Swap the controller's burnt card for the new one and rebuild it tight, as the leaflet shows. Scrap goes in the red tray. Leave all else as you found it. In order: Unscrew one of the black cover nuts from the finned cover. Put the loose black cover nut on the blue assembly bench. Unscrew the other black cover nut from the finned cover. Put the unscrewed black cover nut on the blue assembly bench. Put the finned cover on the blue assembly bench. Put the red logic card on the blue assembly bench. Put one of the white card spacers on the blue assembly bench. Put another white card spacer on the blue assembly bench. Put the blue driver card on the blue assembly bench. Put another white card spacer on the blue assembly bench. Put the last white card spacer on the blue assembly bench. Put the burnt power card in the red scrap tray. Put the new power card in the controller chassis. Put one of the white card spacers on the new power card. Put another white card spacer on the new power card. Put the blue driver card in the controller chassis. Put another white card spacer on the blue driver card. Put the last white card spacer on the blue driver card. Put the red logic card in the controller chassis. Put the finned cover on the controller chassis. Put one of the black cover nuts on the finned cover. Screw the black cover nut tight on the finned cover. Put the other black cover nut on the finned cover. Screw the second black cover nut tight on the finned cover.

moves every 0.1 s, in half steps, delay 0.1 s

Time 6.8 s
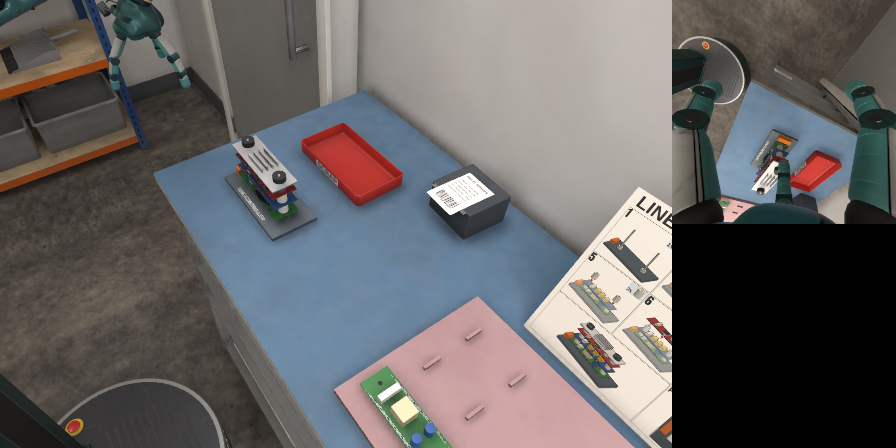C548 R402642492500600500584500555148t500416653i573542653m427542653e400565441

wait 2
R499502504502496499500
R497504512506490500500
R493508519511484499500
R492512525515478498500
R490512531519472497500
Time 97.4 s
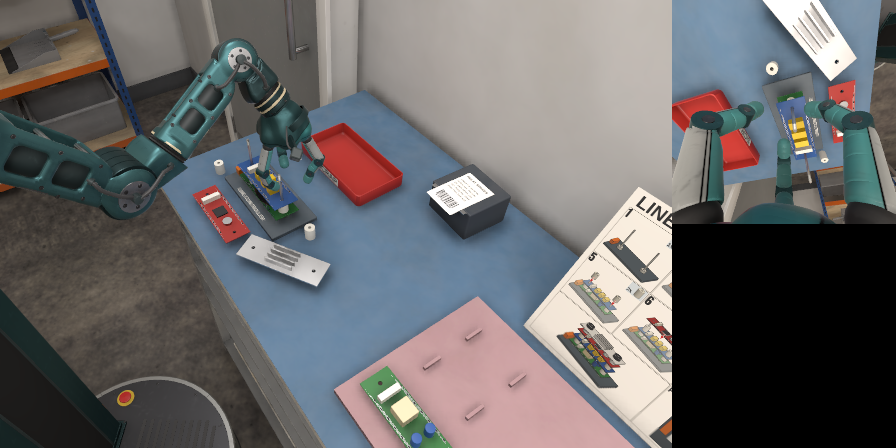C548 R478659430500600500401500517055t500464653i531518652m469518652e420626387

R470484528500464500500
R475492524500464500500
R478498523501462502500
R478500521501460502500
R478504521500462500500
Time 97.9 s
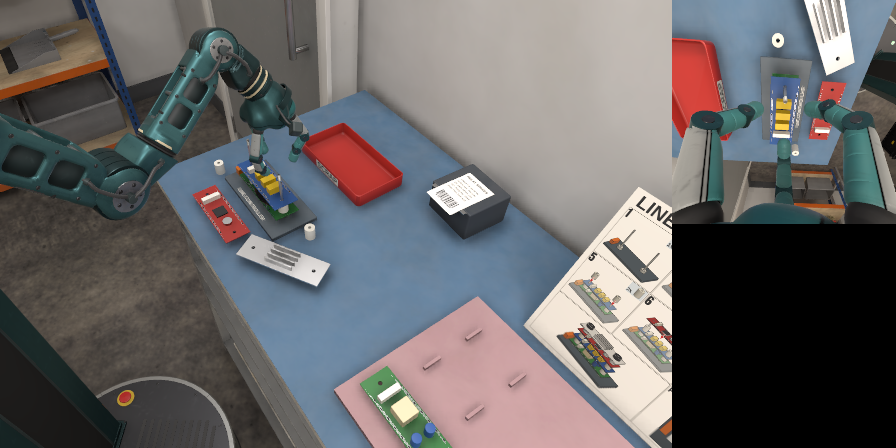C548 R470656437500600500402500482055t500464653i531518652m469518652e417627387

R477508523500462500500
R477510523500462500500
R478510521502468499500
R481510518503474501500
R487508511501482502500
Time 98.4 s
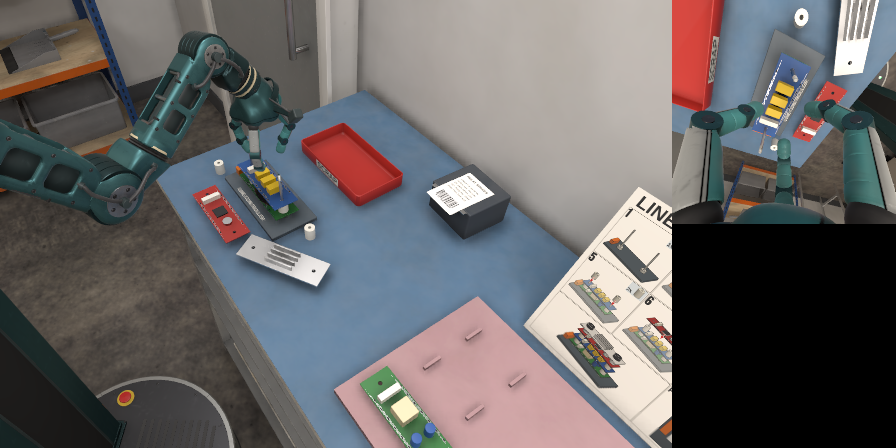C548 R464658443500600500413500451055t500464653i531518652m469518652e414629386

R494504506500488500500
R497502503
hold
hold
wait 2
R500520500
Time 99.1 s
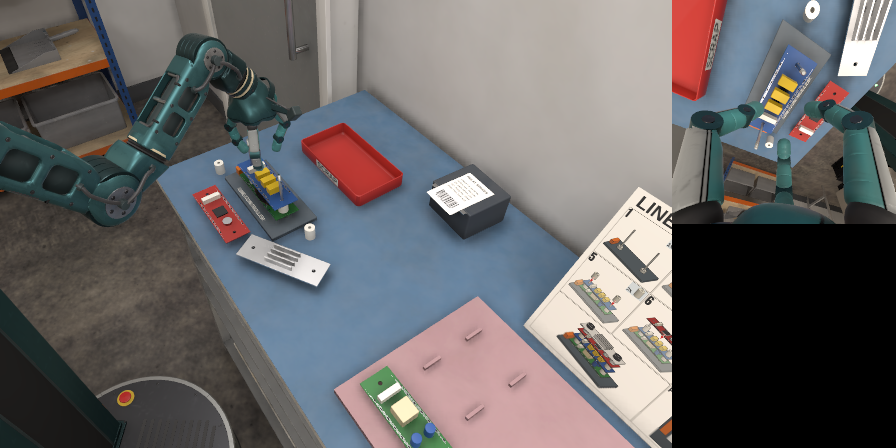C548 R463659444500600500417500444055t500464653i531518652m469518652e413629386

R500544500
R499566498
R499574498
R502562499
R500542500
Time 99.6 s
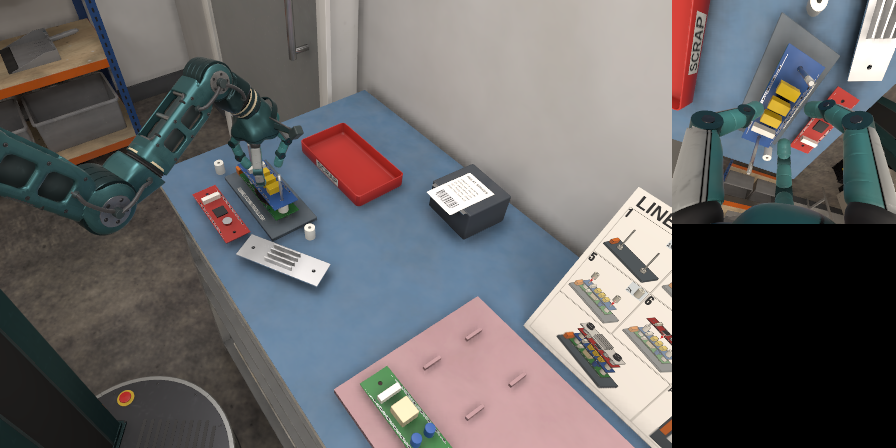C548 R463671444500600500417500444056t500464653i531518652m469518652e411631383

R500520500
hold
hold
R500500500t500503500i498499500m502499501
R500502500t500509500i493496500m506496501
Rt500512500i490494500m510494500
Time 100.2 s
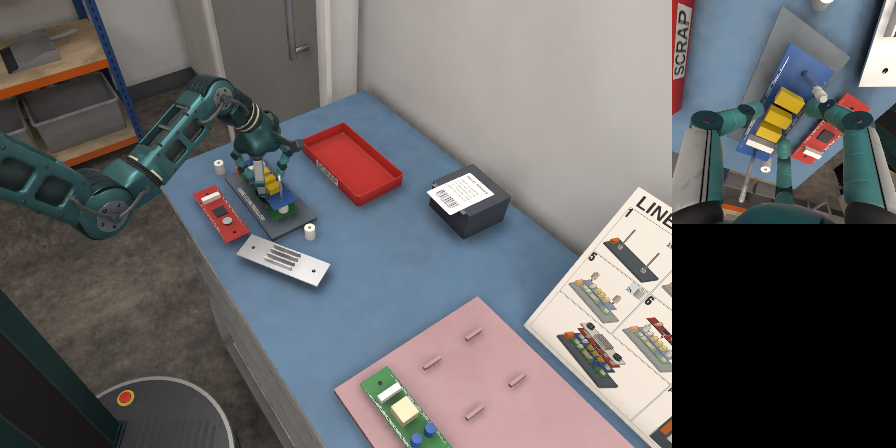C548 R463677444500600500417500444055t500464653i531518652m469518652e410632382

Rt500512500i490494500m511494500
Rt500499500i492496500m511493500
Ri501500499m512493499
Rt500509497i495497497m505497497
R502500499t500516495i492495496m505497495
